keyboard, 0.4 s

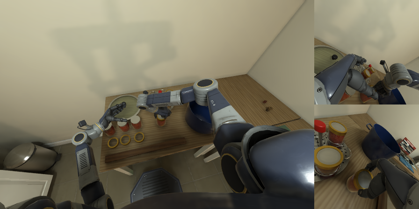R 33 636 392, -1 100 0, 97 1 25, 63, tips 15 7 125, 24 85 125, 6 85 125, -10 43 56, -22 42 51. L -190 507 338, 96 7 26, 26 0 -96, 96, tips 15 12 123, 21 -105 124, 4 -106 125, -13 -107 121, -28 -103 103. Base. Camera 742, 0 79 61, 100 0 0

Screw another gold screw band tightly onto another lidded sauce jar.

R> r11 s1 x15
